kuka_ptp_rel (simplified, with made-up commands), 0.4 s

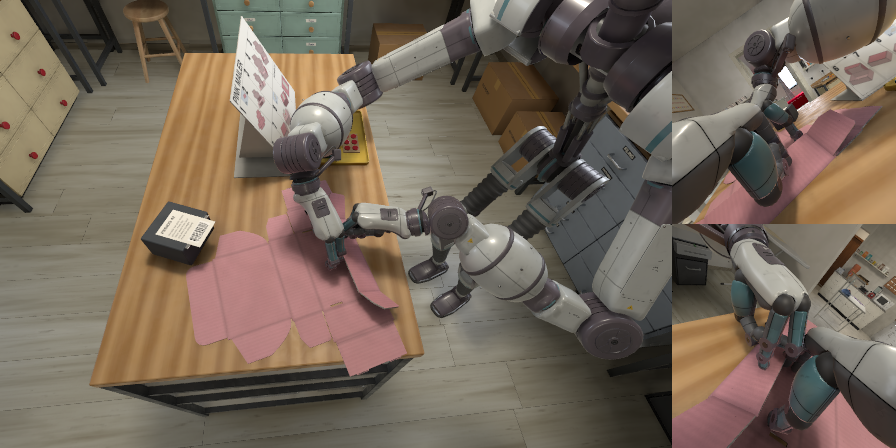R joints 68 32 -47 97 78 -78 -45, 673 -44 842, 1 0 -100, 0 100 0, 80, tips 21 8 153, 28 108 154, 6 109 154. L joints 39 29 -44 126 -1 -52 35, 619 -34 863, 47 -24 -85, -75 40 -53, 0, tips 29 -53 100, 26 -57 153, 8 -54 93. Torso joints 458. Base. Camera 886 335 1574, -30 -48 -83, -89 45 6

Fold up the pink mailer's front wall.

R: PTP_REL {A1 -0.01, A2 0.04, A3 0.00, A4 0.16, A5 -0.04, A6 -0.01, A7 0.11}
R: GRIP(80.7)
L: PTP_REL {A1 -0.23, A2 -0.09, A3 0.10, A4 0.42, A5 -0.52, A6 -0.17, A7 0.06}
L: SET_index({index_x -0.6, index_y 1.6, index_z 0.1})
